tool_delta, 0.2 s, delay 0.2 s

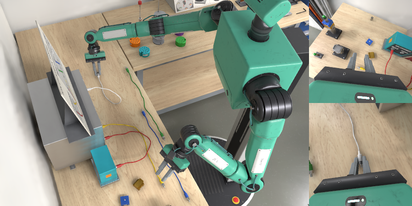R -277 1311 1230, 12 86 -50, -97 -1 -25, 13. L 72 1151 533, -49 78 -39, -62 0 78, 25. Base. Camera 1327, 3 79 61, 100 -4 0

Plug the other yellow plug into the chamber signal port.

R477502491500499500512 L500499500500500500500 B500500500
